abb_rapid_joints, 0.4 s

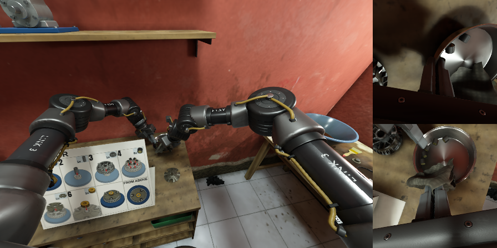R joints 99 -11 -113 79 -42 -11 132, 574 177 124, 38 43 -82, 76 -65 0, 3. L joints 93 30 -124 60 -47 34 133, 647 295 36, 1 -36 -93, 4 -93 36, 2. Torso joints 735. Base. Camera 135 12 622, 77 11 -63, 14 -99 0
T_ROB_R: MoveAbsJ [98.5,-10.6,-112.6,79.4,-41.8,-11.1,132.0], vmax, fine, tool0;
T_ROB_R: g_MoveTo 2.9;
T_ROB_L: MoveAbsJ [92.5,29.7,-124.1,60.2,-47.1,34.3,132.9], vmax, fine, tool0;
T_ROB_L: g_MoveTo 2.3;
Set_torso [734.6];
Set_base [0.0,0.0,0.0];

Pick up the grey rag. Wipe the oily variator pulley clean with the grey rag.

T_ROB_R: MoveAbsJ [100.1,-10.2,-111.3,79.3,-43.0,-9.8,132.1], vmax, fine, tool0;
T_ROB_R: g_MoveTo 5.8;
T_ROB_L: MoveAbsJ [92.6,29.7,-124.0,60.5,-47.0,33.7,133.1], vmax, fine, tool0;
T_ROB_L: g_MoveTo 0.0;
